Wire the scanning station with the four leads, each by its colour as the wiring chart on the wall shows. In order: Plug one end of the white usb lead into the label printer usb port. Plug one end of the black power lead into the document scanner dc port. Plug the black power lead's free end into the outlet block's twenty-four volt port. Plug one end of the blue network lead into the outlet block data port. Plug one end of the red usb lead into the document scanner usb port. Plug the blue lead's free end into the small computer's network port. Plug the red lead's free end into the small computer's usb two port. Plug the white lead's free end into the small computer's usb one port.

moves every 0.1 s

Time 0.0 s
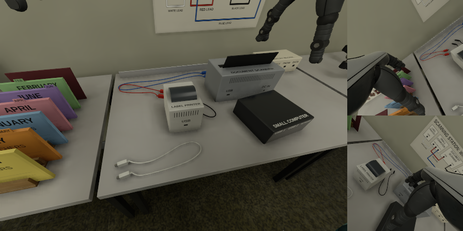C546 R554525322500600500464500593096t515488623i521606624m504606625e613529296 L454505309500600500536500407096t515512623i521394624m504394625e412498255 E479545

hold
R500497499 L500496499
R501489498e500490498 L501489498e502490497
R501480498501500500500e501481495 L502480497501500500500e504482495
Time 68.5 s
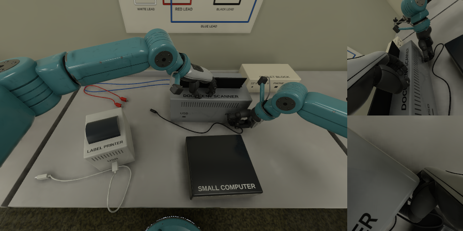C552 R554615330420556522558582501000t517536606i519556608m506545562e623560264 L522586336509599505409510460022t516449618i522411624m504414624e428546301 E500552

R500499498 Lt502500502i499501501
R500501501 L500500501500500500500
Lt501501502
Lt501501502
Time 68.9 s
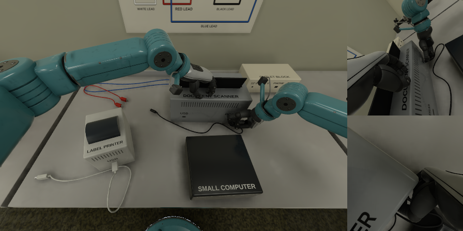C552 R553615330420556521557582501000t518536606i519555608m506545562e623560264 L522586336510599505409511460022t517449620i521412625m504412625e427546300 E500552

Lt501501501
Lt501500500
L500503499t501500498
R501500499 L500507498499500502500t501502499
R502500499 L500510498t501503499
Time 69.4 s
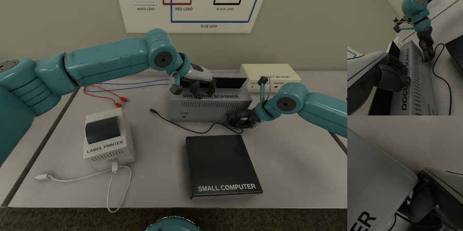C552 R554615330420556522558582501000t518536606i519556608m506545562e623559263 L522586336509599505409510460022t518448619i521412625m504412625e428546300 E500552

Rt503513494i504484487 L500510498498500503500t499501501
Rt503514493i504483486
R501501499
L500510499499501502500t499497500i501501501
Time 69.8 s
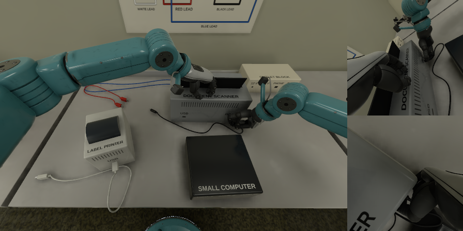C552 R554615330420556521558582501000t518535606i519555608m506545562e623559263 L522586336509600505409510459023t518449619i521411625m503411625e428546301 E500552

L500510499t498496500
Lt498495499i502502501
R501501501 Lt498495498i502503501
Lt497496497i501504500
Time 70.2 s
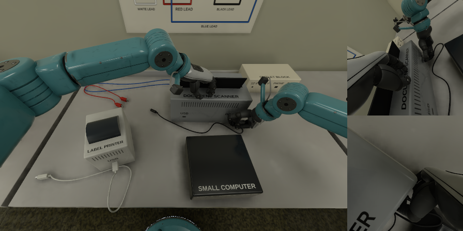C552 R554615330420556521558582501000t518535606i519555608m506545562e623560264 L522586336509599505409510460020t518446619i522411626m503411625e428546301 E500552

Lt498499498i500504499m500501500
hold
Rt502511495i503486489 Lt502505503
Rt501504499i501495497
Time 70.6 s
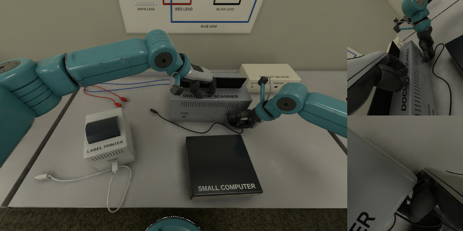C552 R554615330420556521558582501000t518535606i519555608m506545562e623560264 L522586337510599505409511460019t517447619i522413625m503412624e428546301 E500552

R500501501t500499500i500501500 L500501501500500500500
Rt500499500 Lt501504502
Rt501498500i500502500 Lt502506502
R500500500t501497500i500503500 Lt502506501
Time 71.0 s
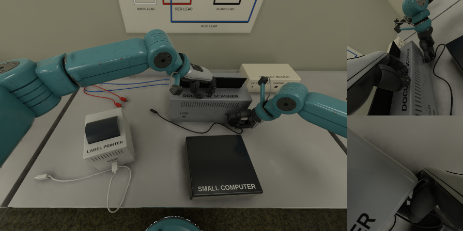C552 R554615330420556521558582501003t518533606i519557608m506545562e623559263 L522586337510599506409512460019t518448619i522415625m503412625e427546300 E500552

Rt500494500i499508500m500499502
Rt499492501i498509499m500498506 L500501499t501505500
Rt499496501i499507500m500498507 Lt500502500
Rt499499500m500499507 Lt499498499
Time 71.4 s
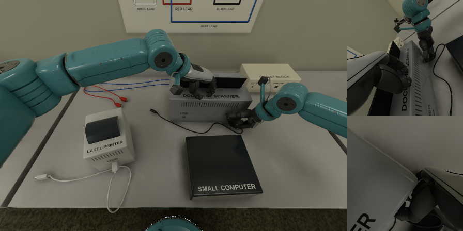C552 R554615330420556521558582501013t518526607i517566607m506543568e623559263 L522586337510599506409511460023t519451619i522415625m503411625e427546300 E500552

Rm500500506 L500502499t498493498
R499499498m500500505 L499506498499500502500t498495500
L498508497498501504500t499499501
R501501501 L500500500500500500500t500502502
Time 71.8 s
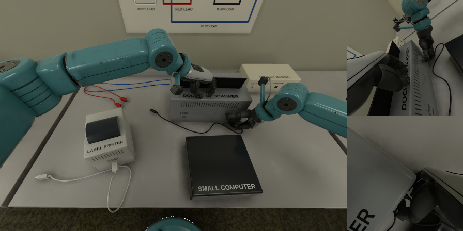C552 R554615330420556521558582501013t517527607i518567608m506543574e623559263 L522586336509599505409510460020t517447619i521413625m503410625e428546301 E500552

L501500501i501503500
Lt500502501i500502500
Lt500503501
hold
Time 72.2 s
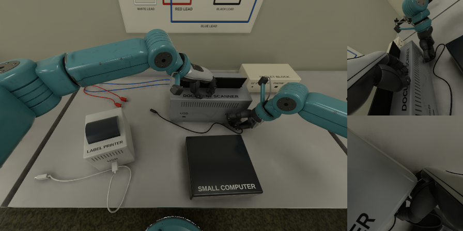C552 R554615330420556521558582501013t517527607i518567608m506543574e623559263 L522586336510599506409511459019t517448619i522416625m503412625e427546300 E500552

R500500500 L500502500t501502500
R500499499 L499506498499501502500t501501499
R502495497 L498506497498501503500t501500498
R508488495 L498499497t501499498
R512478494500499499500 L498492494t500500501
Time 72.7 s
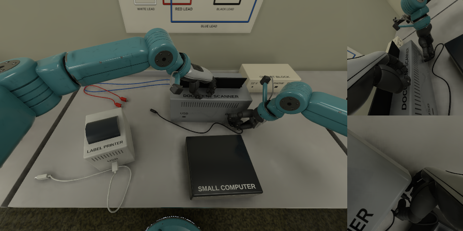C552 R555613329420556521558582501013t517527607i518567608m506543574e624558262 L522586336508600504409509460021t518448618i521414625m503410625e428546300 E500552

R513467495500498498500 L497483491t499501502m500501500
R509457496500496496500 L492478487500498500500
R504450499500494494500 L483481483500494499500
R499448501499492492500 L475484482500492499500
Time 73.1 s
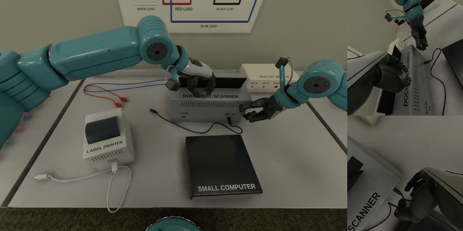C552 R559599327422560519561579503013t517527607i518567608m506543574e626551261 L519579331508600504410509458021t518449620i521416625m503411625e423542300 E500552

R493447503499490491500 L469486485500491498500
R489448505500489490500e485480529 L466488490501489498500e466492488
R486448506501488489500 L465489494501488498500e467492487
R482449507502488488500 L465489496501487499500e469493486
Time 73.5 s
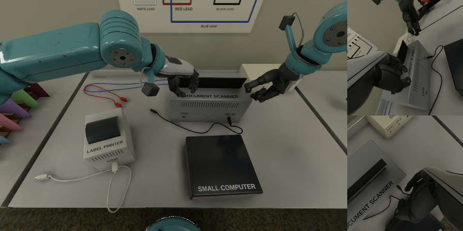C552 R556574328430571507571568515013t517527607i518567608m506543574e620543272 L504573326510599508419513443021t518450620i521416625m503411625e408539295 E500552

R477452508502488488500e472467533 L466490498501487499500
R472455510503487488500e468456530 L467490500501487498500
R468458511504487488500e466449524 L467490501501487498500
R465463512505487488500e463449519 L468490502501487499500
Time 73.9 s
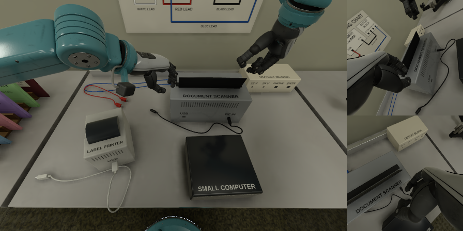C552 R545555332444583498578554531013t517527607i518567608m506543574e607526285 L490569326511599512432516429021t518450620i521416625m503411625e397537288 E500552

R461469513506487488500e460451515 L469491503501486499500
R458475514507487488500e456454510 L469491505502486499500
R455479515507487489500e451463510 L469491505502487499500
R452485516508487490500 L469491506502487499500
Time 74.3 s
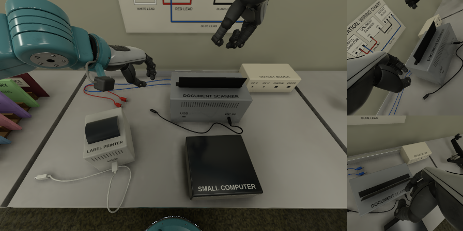C552 R528543337460592496578536551013t517527607i518567608m506543574e588507290 L476564327510598516448519417021t518450620i521416625m503411625e389536281 E500552

R451493516509488490500 L469491508502487499500
R451502516509488491500 L468491511502487499500
R451510515509488492500 L467490514502487499500
R454520514508489493500e458504506 L468491516502487500500
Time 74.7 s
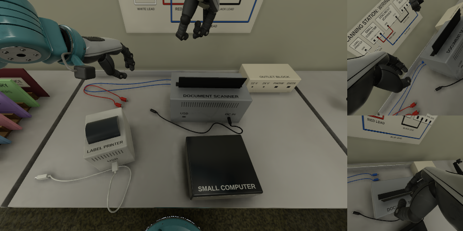C552 R508544344474596502571518568013t517527607i518567608m506543574e567505295 L463560332509597521465523409021t518450620i521416625m503411625e382535275 E500552

R460530513508490494500 L472492518502489500500
R469537511508491495500 L477493520502491500500
R479540507507492496500 L482495521501492500500
R488538504505494497500 L488497521501493500500
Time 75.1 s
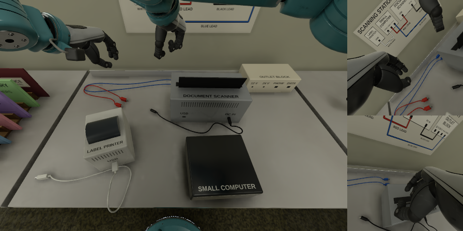C552 R494558349482598509562505578013t517527607i518567608m506543574e555510297 L452558340506597524479525405021t518450620i521416625m503411625e381535273 E500552

R493534501504495498500 L493498520501495500500
R497525500503497499500 L497499516501497500500e504497505
R499513499 L499499508
L500499502
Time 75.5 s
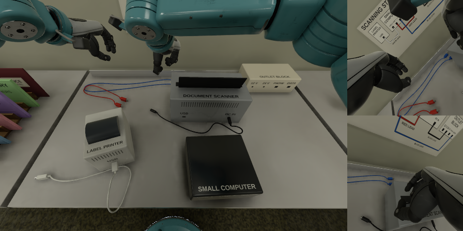C552 R492568349483598512559500581013t517527607i518567608m506543574e555515299 L450557346505597525483525405021t518450620i521416625m503411625e382534275 E500552

R500500500
hold
hold
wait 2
L501501500
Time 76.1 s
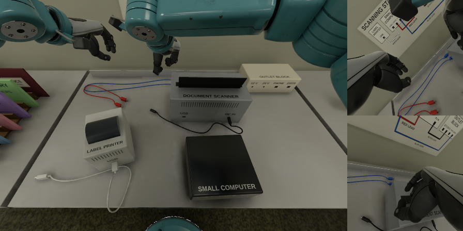C552 R492568349483598512559500581013t517527607i518567608m506543574e555515299 L450557347504597525483526405021t518450620i521416625m503411625e382534275 E500552

hold
hold
hold
B500504500
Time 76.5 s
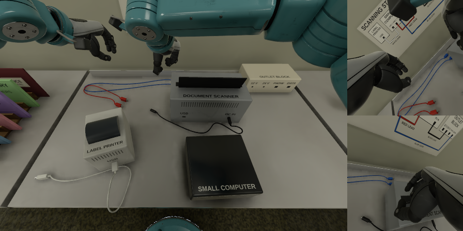C552 R492568349483598512559500581013t517527607i518567608m506543574e555515299 L450557347504597525483526405021t518450620i521416625m503411625e382534275 E500552

B500515500
B500529499
B500536499
B500531500
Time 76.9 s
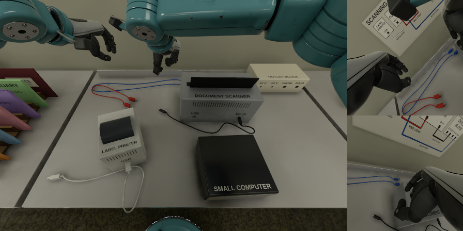C552 R492568349483598512559500581013t517527607i518567608m506543574e557515299 L450557347505597525483526405021t518450620i521416625m503411625e385534275 E500552

B500517500
L503499500
hold
hold
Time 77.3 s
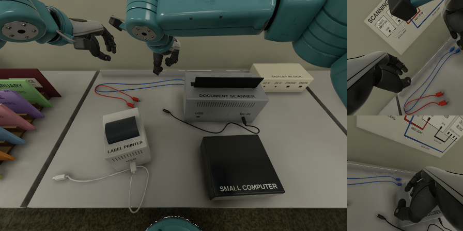C552 R492568349483598512559500581013t517527607i518567608m506543574e554515299 L450557347504597525483526405021t518450620i521416625m503411625e382534275 E500552

hold
hold
hold
R501509500
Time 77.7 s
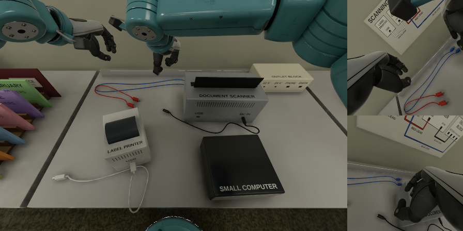C552 R492568349483598512559500581013t517527607i518567608m506543574e555515299 L450557347504597525483526405021t518450620i521416625m503411625e382534275 E500552

R501518499
R501528500
R501535501
R500542500e498520504
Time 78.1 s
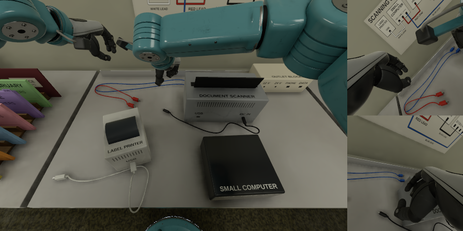C552 R493581350483598512559500581013t517527607i518567608m506543574e555521300 L450557347504597525483526405021t518450620i521416625m503411625e382534275 E500552

R500545499e496522504
R500545499e496523503
R500543499e496523502
R500538500e495521501
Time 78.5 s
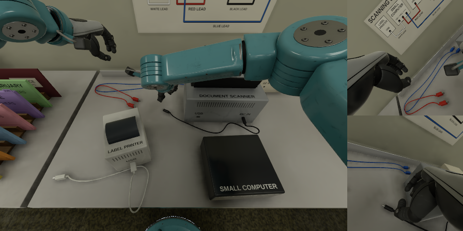C552 R493598349483598512559500581013t517527607i518567608m506543574e553531302 L450557347504597525483526405021t518450620i521416625m503411625e382534275 E500552

R499533500
R500527501
R500521500
R501512500e501512500
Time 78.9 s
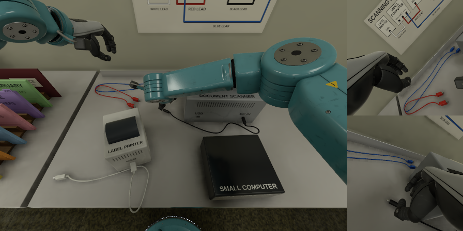C552 R493611349483598512559500581013t517527607i518567608m506543574e551539302 L450557347504597525483526405021t518450620i521416625m503411625e382534275 E500552

R500505500
hold
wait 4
R501499499
hold
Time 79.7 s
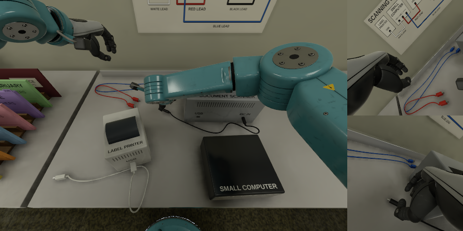C552 R493611349483598512559500581013t517527607i518567608m506543574e552540302 L450557347504597525483526405021t518450620i521416625m503411625e382534275 E500552

hold
hold
R500512500500501500500e499512500
R500523500500502500500e498524498
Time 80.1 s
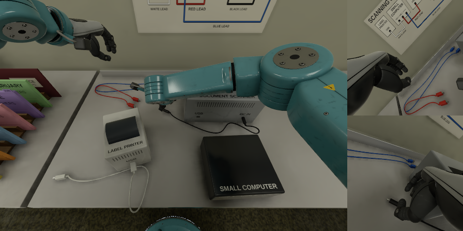C552 R493611349483598512559500581013t517527607i518567608m506543574e552542302 L450557347504597525483526405021t518450620i521416625m503411625e382534275 E500552

R500527500500502500500e497530497
R500524500500502500500e498527496
R500520500e498522496
R500515500e499515496
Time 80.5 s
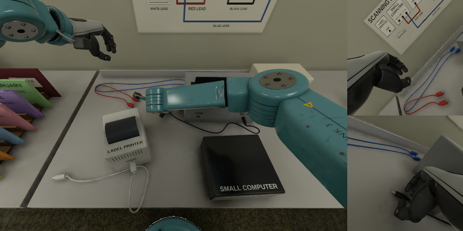C552 R493623349484598512561500579013t517527607i518567608m506543574e551553300 L450557347504597525483526405021t518450620i521416625m503411625e382534275 E500552

R500508500e500508498
hold
hold
hold
Rt500505500i500495500
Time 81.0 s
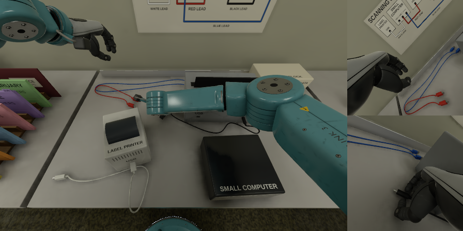C552 R493624349483598512561500579013t517527606i518567608m506543574e551555300 L450557347504597525483526405021t518450620i521416625m503411625e382534275 E500552

hold
Ri500495500
Ri500495500
Ri500495500
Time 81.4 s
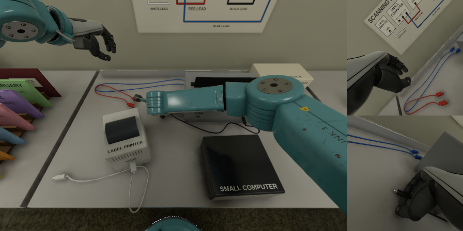C552 R493625349483598512561500579006t517531606i518562608m506543574e551555300 L450557347504597525483526405021t518450620i521416625m503411625e382534275 E500552

Rt500502500i500495500
Rt500503500i500495500
Rt500503500i500495500
Rt500501499i500498499
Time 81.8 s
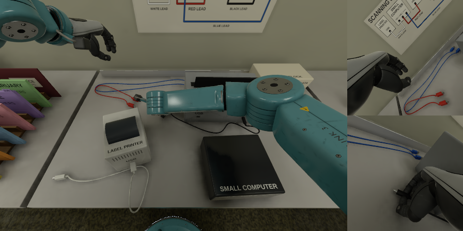C552 R493624349484598513561500579001t517534607i518557608m506543574e551555300 L450557347504597525483526405021t518450620i521416625m503411625e382534275 E500552

R500501499t501506496i501493495m500500498
R500499499t502512493i503488492m500500497
R500495499t502516491i503485490m500500497
R500492500t502513493i503487492m500500497
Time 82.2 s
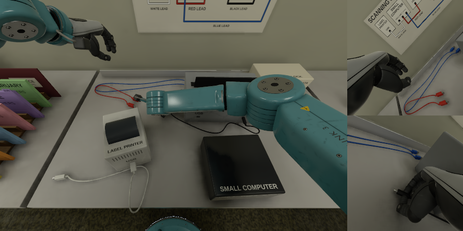C552 R493624349484598512561500579000t518535605i519555607m506543571e551554300 L450557347504597525483526405021t518450620i521416625m503411625e382534275 E500552

R500490500t501510496i502490495m500500497
R499483500t501506498i501493497m500500497
R499472500m500500497
R500461500t501507497m500500497e505477504
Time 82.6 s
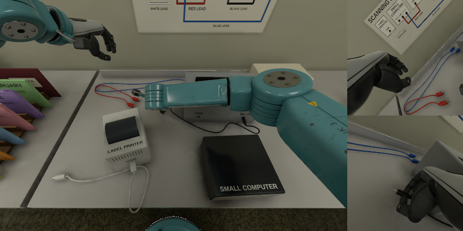C552 R493616349483598513561500579000t518535606i519556608m506543568e553551301 L450557347504597525483526405021t518450620i521416625m503411625e382534275 E500552

R501454500499501500500m500500497e506472504
R501449498497504501500e505472503
R502448496495507503500i502491495m500501497e504474502
R506449494493510505500t501510496i502490494e506475501
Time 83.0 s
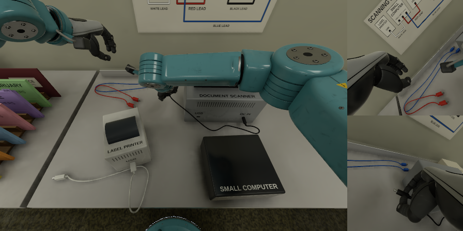C552 R493595348482598510565504575000t518535606i519556608m507543565e555539302 L450557347504597525483526405021t518450620i521416625m503411625e382534275 E500552

R510450491492512506500t501511495i502488493e509477500
R514455484492513507500t502513493i503487491m500501499e515478499
R520461477492514508500t502515492i503485490e524472497
R525470470492514508500t503516491i501484489e530468495
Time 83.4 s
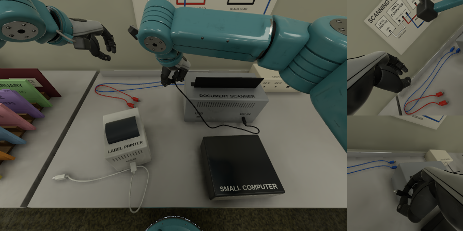C552 R499576341473596503577520561000t517535605i519555607m507545563e562529302 L450557347504597525483526405021t518450620i521416625m503411625e382534275 E500552

R530480465492514508500i503485490e537470492
R531492463493513508500e540482491
R529504465494511507500e537497492
R522514472495509505500
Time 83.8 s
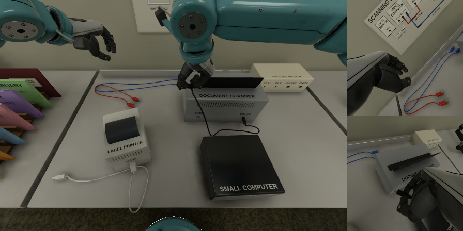C552 R511571326462592501583534544000t517535605i519555607m507545563e578521298 L450557347505597525483526405021t518450620i521416625m503411625e382534275 E500552

R514522482496506504500
R507521491497504502500
R503511497t503514493i503486491
Rt502510496i502490494m500500499
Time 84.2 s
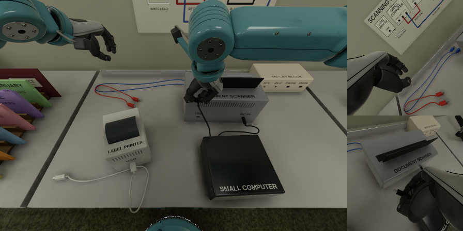C552 R515578321459591500585538537000t517535605i519555607m507545563e583525298 L450557347504597525483526405021t518450620i521416625m503411625e382534275 E500552

Rt501506497i501493496
hold
Rt501507497 B500497500
B501490500
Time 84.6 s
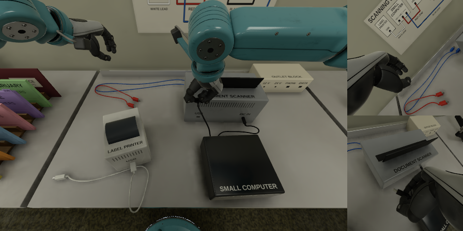C552 R515578321459591500585538537001t518535606i519556608m507545562e583525298 L450557347505597525483526405021t518450620i521416625m503411625e382534275 E500552

B502480500
B503469500
B504460500
B504452500
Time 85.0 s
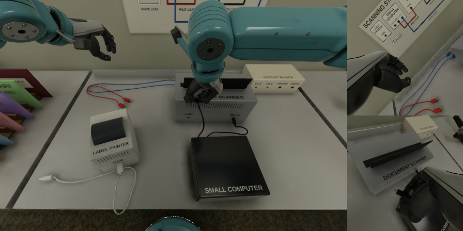C552 R515578321459591500585538537001t518535606i519556608m507545562e583525298 L450557347505597525483526405021t518450620i521416625m503411625e382534275 E500552

B505445500
B506439501
B506436501
B506434500
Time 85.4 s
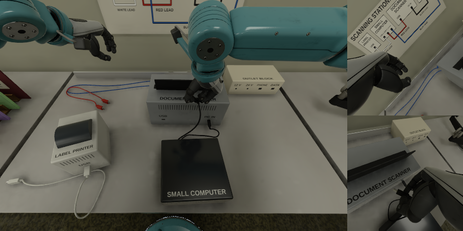C552 R515578321459591500585538537001t518535606i519556608m507545562e583525298 L450557347504597525483526405021t518450620i521416625m503411625e382534275 E500552

B506434500
B506436500
B505440500
B505445500
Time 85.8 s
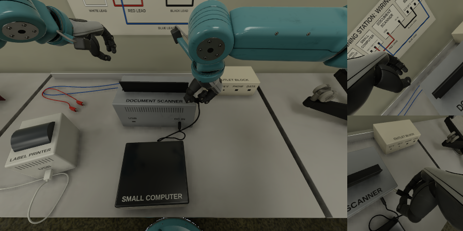C552 R515578321459591500585538537001t518535606i519556608m507545562e583525298 L450557347504597525483526405021t518450620i521416625m503411625e382534275 E500552

B505451501
B504459500
B503468500
B502478500
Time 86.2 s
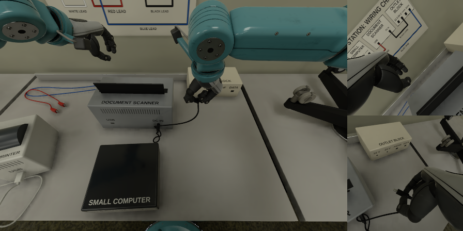C552 R515578321459591500585538537001t518535606i519556608m507545562e583525298 L450557347504597525483526405021t518450620i521416625m503411625e382534275 E500552

B501489500
hold
hold
hold
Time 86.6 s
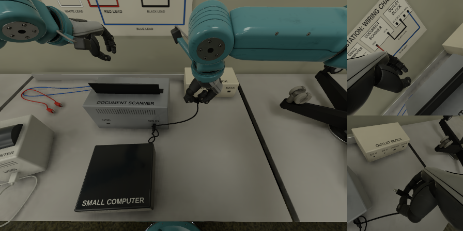C552 R515578321459591500585538537001t518535606i519556608m507545562e583525298 L450557347504597525483526405021t518450620i521416625m503411625e382534275 E500552

hold
hold
hold
hold
hold
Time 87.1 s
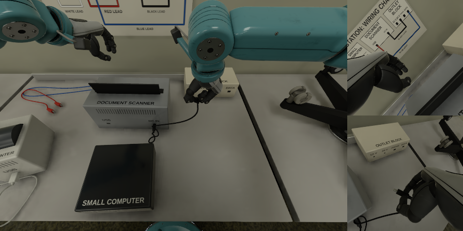C552 R515578321459591500585538537001t518535606i519556608m507545562e583525298 L450557347504597525483526405021t518450620i521416625m503411625e382534275 E500552

R501503504500501501500 L509505502500503500500
R503507508500501502500 L520511503501507500500
R506511512499503503500 L529515505501512500500
R509513514498504503500 L533516506501516499500
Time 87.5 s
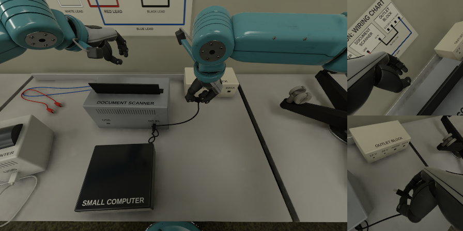C552 R516581325456590501585541534001t518535606i519556608m507545562e585527298 L459562348508596525471527408021t518450620i521416625m503411625e385536278 E500552

R511517517498506504500 L533516506501519499500
R512519520498508506500 L531514506502519499500
R513521521498510507500 L529513506502519499500
R513520520498511508500m500500501 L527513505501519499500e510505509
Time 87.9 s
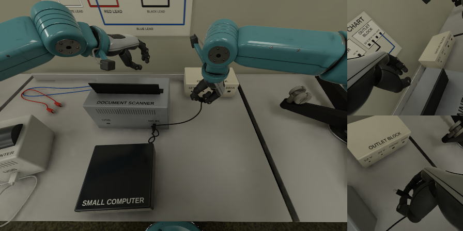C552 R521590333449586503584550522001t518535606i519556608m507545562e589534296 L473568351516596524447529420021t518450620i521416625m503411625e390540283 E500552

R512520520498511508500t501509496i502491495 L526513505501519499500e511504509
R512520519499510508500t501511495i502489493 L526512505501519499500
R513520519499510508500t502512494i503488492 L527512505501519498500
R513520519499511509500t502514493i501486491 L527512505501519498500
